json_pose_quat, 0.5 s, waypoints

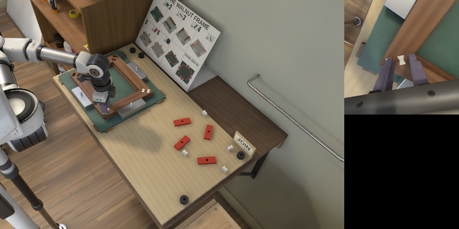R 540 121 62, 0 0 -100, 67 74 0, 28. Base. Camera 260 -658 1028, 39 49 -78, 82 -58 5
{"arm": {"position": [0.540, 0.121, 0.062], "rotation": [0.002, 0.358, 0.934, 0.000], "gripper": 0.028}, "base": [0.000, 0.000, 0.000]}

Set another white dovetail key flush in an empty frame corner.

{"arm": {"position": [0.563, 0.072, 0.101], "rotation": [0.002, 0.406, 0.914, 0.000]}}
